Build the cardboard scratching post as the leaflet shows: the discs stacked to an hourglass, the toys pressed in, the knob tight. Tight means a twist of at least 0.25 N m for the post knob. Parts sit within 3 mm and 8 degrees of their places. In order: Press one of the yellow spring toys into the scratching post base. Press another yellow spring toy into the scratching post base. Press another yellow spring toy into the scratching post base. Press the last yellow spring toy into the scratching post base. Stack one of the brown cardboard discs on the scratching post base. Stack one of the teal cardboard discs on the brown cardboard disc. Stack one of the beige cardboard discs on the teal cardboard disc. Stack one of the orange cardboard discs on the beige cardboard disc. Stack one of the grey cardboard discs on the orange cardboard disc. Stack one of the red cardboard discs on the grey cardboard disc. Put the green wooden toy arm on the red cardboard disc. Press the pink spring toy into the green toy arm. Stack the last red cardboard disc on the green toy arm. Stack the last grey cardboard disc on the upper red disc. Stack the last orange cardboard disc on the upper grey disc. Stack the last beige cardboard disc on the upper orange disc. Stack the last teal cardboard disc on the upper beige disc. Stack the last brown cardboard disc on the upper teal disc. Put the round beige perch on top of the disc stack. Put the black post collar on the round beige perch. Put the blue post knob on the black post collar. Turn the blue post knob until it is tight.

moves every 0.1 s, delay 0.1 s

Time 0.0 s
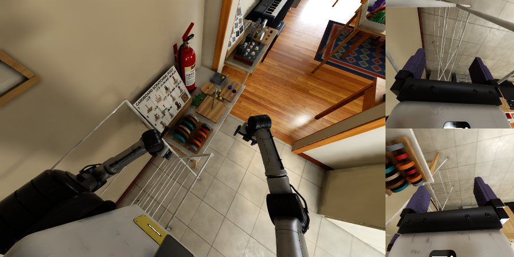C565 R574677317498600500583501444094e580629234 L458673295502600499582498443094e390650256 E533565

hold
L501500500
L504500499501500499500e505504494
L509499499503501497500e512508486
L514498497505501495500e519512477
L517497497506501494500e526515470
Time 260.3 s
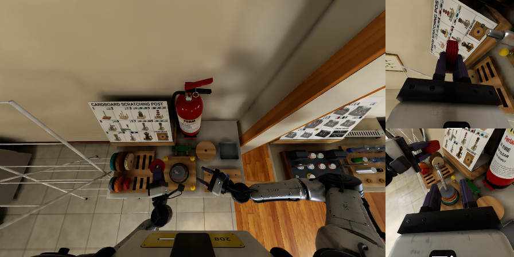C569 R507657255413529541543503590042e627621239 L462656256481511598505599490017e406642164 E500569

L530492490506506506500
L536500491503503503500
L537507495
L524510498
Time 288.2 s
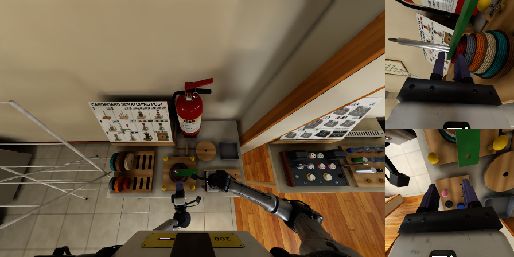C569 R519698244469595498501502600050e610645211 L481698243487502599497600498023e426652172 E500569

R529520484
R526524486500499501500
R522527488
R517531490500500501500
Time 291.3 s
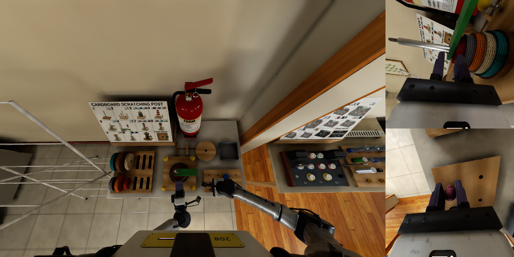C569 R529725236467594498500502600024e612643204 L481698243487502599497600498023e426652172 E500569

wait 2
R500499500
R500497500
R500496500
R500495500
R500495500
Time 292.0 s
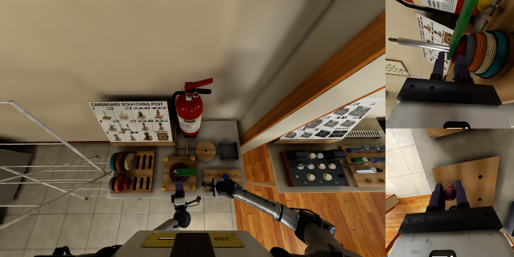C569 R529723236467594498500502600024e612643204 L481698243487502599497600498023e426652172 E500569

R500495500
R500496500
R500496500
R500496500
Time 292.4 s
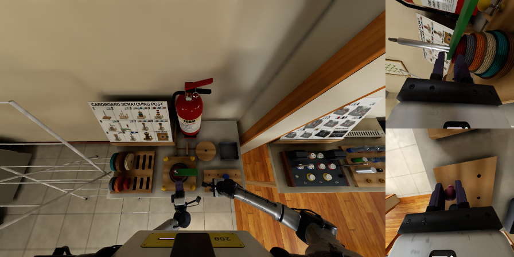C569 R529722236467594498500502600024e613642204 L481698243487502599497600498023e426652172 E500569

hold
hold
hold
R498487502 L500496501500501500495
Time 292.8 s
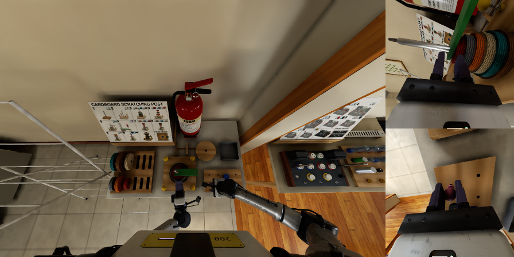C569 R529721236467594498500502600024e613642204 L481698243487502599497600498023e426652172 E500569

R496474504 L500492502500502500500
R494469506 L499491503500502500495
R492470507 L499493504500502499495
R490471508 L498494505500502499495
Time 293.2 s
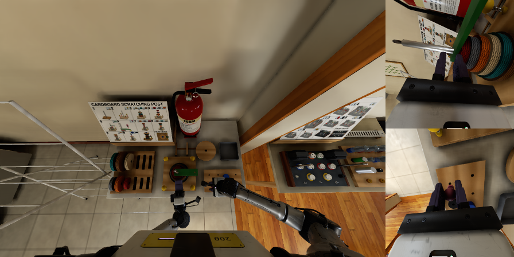C569 R526709238467594498500502600024e615641206 L481694244490502599498600498018e423651171 E500569

R489473509 L497495506500502500500
R486474510 L497496507500502500495
R484476512 L497497507500502500495
R481477513 L497498507500503500496
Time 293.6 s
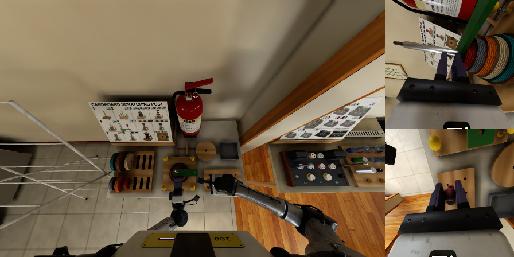C569 R521697242467594498500502600024e612643210 L480693247493502600498600498012e420651172 E500569

R480478514 L497498507500503500496
R478481516 L498500507500502500497
R477484518 L499501507500502500500
R476490519 L499501508500502499497
